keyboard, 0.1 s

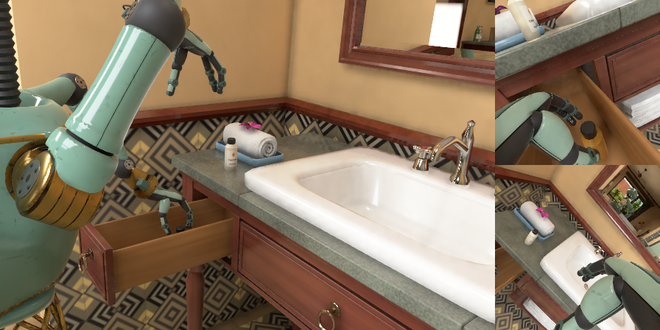R -92 150 848, 0 100 0, 80 0 60, 81, tips 13 -10 103, 18 89 104, 3 90 105. L -148 527 1017, 28 91 -32, -75 0 -66, 47, tips 12 -10 105, 18 -68 106, 3 -69 105. Camera 607, 2 33 94, 100 -5 0

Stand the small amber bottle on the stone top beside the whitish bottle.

L> d2 f7 s2 x18 thumb 0 -8 0 index 0 7 0 middle 0 8 0
